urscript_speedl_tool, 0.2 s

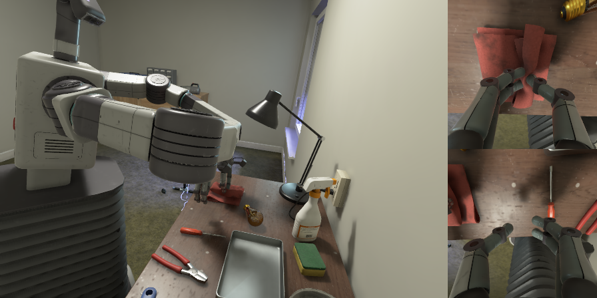R -28 434 702, 1 100 0, -22 0 -98, 30, tips 0 -24 146, 12 23 147, -12 23 146. L 50 491 865, 7 100 -2, -22 0 -98, 1, tips 0 15 145, 12 -3 147, -12 -4 146. Camera 1297, 3 35 94, 100 -9 0

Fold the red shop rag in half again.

speedl(in_tool([0.000, 0.000, 0.000, 0.00, 0.00, 0.00]), a=5) # right
rq_move(194) # right
set_thumb([0.000, 0.000, 0.000]) # right
set_index([0.000, 0.000, 0.000]) # right
set_middle([0.000, 0.000, 0.000]) # right
speedl(in_tool([0.000, -0.084, -0.057, -0.02, 0.12, 0.00]), a=5) # left
rq_move(255) # left
set_thumb([0.000, 0.000, 0.000]) # left
set_index([0.000, 0.000, 0.000]) # left
set_middle([0.000, 0.000, 0.000]) # left
